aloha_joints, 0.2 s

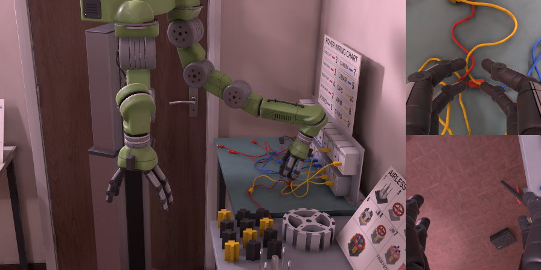R joints 63 5 88 23 111 158 44, 297 -618 297, 0 0 -100, 100 7 0, 126, tips 18 -74 147, 18 74 147, -18 74 147, -18 -74 147. L joints 0 20 35 31 60 -135 -18, 515 158 54, -34 -17 -93, -36 93 -3, 19, tips 18 18 147, 18 -17 146, -18 -17 146, -18 18 147. Torso joints 822. Base. Camera 847 -1629 918, -33 87 -37, 93 36 1
[0.007, 0.345, 0.617, 0.543, 1.045, -2.348, -0.322, 0.15, 0.018, 0.018, 0.147, 0.018, -0.017, 0.146, -0.018, -0.017, 0.146, -0.018, 0.018, 0.147, 1.098, 0.094, 1.529, 0.409, 1.937, 2.764, 0.767, 1.00, 0.018, -0.074, 0.147, 0.018, 0.074, 0.147, -0.018, 0.074, 0.147, -0.018, -0.074, 0.147, 0.822, 0.000, 0.000, 0.000]

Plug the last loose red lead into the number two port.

[0.008, 0.343, 0.607, 0.562, 1.052, -2.358, -0.314, 0.16, 0.018, 0.019, 0.147, 0.018, -0.018, 0.147, -0.018, -0.018, 0.147, -0.018, 0.018, 0.147, 1.099, 0.093, 1.531, 0.409, 1.937, 2.764, 0.767, 1.00, 0.018, -0.074, 0.147, 0.018, 0.074, 0.147, -0.018, 0.074, 0.147, -0.018, -0.074, 0.147, 0.822, 0.000, 0.000, 0.000]
